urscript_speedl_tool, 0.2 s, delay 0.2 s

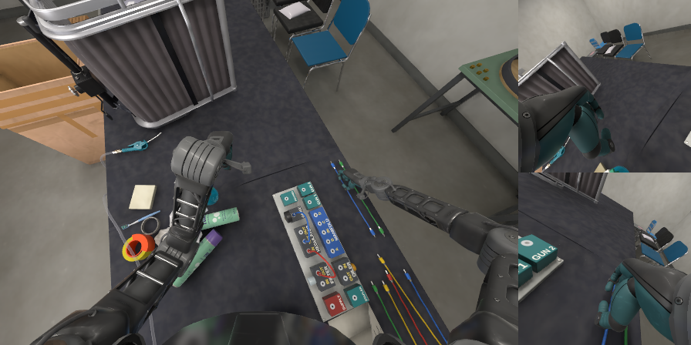R 419 844 273, -11 99 -4, -32 0 95, 11, tips 17 28 106, 17 66 108, 7 43 74, -10 40 66. L -91 476 235, 0 100 0, 0 0 -100, 11, tips 18 -28 106, 18 -65 107, 6 -43 75, -10 -41 66. Base. Head 0 69. Camera 895, 0 93 36, 100 0 0

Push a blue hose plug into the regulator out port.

speedl(in_tool([-0.014, 0.087, -0.008, -0.32, 0.44, 1.11]), a=5) # right
rq_move(225) # right
set_thumb([0.000, 0.000, 0.000]) # right
set_index([0.000, 0.000, 0.000]) # right
set_middle([0.000, 0.000, 0.000]) # right
set_ring([0.000, 0.000, 0.000]) # right
speedl(in_tool([0.000, 0.000, 0.000, 0.00, 0.00, 0.00]), a=5) # left
rq_move(225) # left
set_thumb([0.000, 0.000, 0.000]) # left
set_index([0.000, 0.000, 0.000]) # left
set_middle([0.000, 0.000, 0.000]) # left
set_ring([0.000, 0.000, 0.000]) # left
set_base([0.000, 0.000, 0.00])
set_head([0.00, 0.00])
